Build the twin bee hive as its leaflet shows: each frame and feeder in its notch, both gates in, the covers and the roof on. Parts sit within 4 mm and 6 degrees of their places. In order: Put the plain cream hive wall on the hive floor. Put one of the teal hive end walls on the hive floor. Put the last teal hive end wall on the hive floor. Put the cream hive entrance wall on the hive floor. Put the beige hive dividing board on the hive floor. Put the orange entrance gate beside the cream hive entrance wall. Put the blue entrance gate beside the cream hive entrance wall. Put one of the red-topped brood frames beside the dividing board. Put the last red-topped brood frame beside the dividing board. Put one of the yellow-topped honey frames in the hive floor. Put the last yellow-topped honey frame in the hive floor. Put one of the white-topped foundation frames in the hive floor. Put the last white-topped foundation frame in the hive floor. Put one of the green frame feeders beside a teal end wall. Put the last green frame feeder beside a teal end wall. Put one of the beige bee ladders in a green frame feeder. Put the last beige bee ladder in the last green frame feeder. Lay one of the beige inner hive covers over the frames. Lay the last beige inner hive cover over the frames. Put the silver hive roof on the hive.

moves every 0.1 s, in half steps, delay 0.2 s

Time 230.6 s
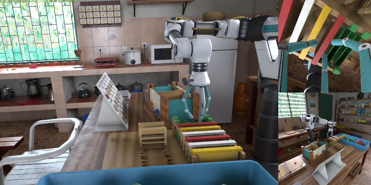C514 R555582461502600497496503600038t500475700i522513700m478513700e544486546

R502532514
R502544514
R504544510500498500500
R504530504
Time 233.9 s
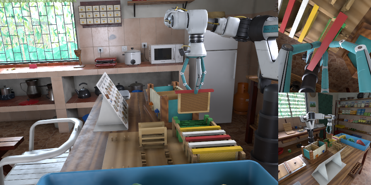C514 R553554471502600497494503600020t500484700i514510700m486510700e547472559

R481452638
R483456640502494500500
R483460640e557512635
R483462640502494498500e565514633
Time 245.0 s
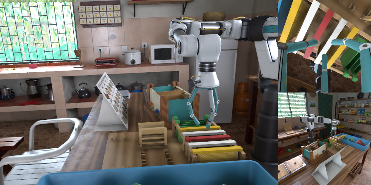C514 R556578435503600497495503600039t500474699i523513699m478512699e548489523

hold
hold
hold
R504516498
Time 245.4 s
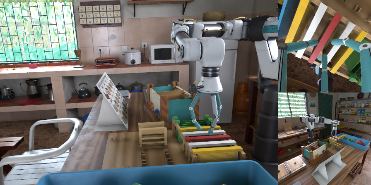C514 R557581432502600497495503600039t500474699i523513699m478512699e550490519

R504534496
R504546496
R504546496
R502534498
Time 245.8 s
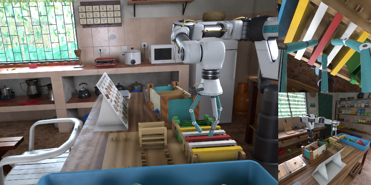C514 R557584432502600497495503600039t500474699i523513699m478512699e550492518

R502518498
hold
hold
hold
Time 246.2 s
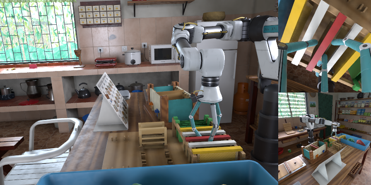C514 R557590431502600497495503600039t500474699i523513699m478512699e550495517

Rt500513500i491495500m509495500
hold
hold
Rt500508499i495496500m506496500
Rt500511498i494494500m507493499
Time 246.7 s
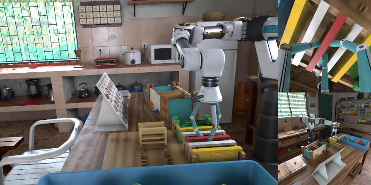C514 R557590431502600497495503600024t500482700i516510700m485510700e550495517

Rt500515496i493491499m507491498
Rt500517495i493489498m506490497
Rt500520493i493488496m506488496
Rt500522492i494487495m505487495
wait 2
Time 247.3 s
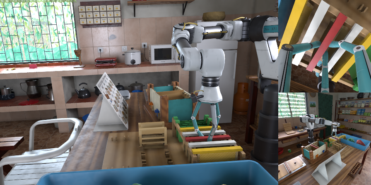C514 R557590431502600497495503600019t500484701i513509701m487509700e550495517

hold
R502476500
R502452502
R500424500
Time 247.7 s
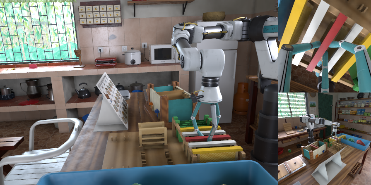C514 R557590431502600497495503600019t500484700i513510700m487510699e550495517

R502406500
R502392502
R502380508
R499372524e497428530
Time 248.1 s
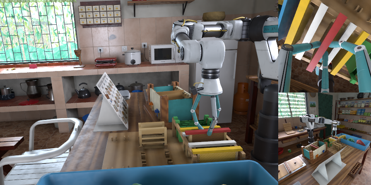C514 R557581431502600497495503600019t500484700i513510700m487510699e550491518

R497368544502498500500
R494378576
R492396606502496500500
R489422628
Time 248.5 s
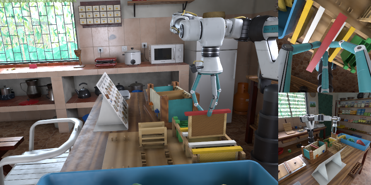C514 R556562434502600497495503600019t500484700i513510700m487510699e549480523

R485442644500496498500
R485460650502496498500
R483470652502494498500
R483476652e511496650
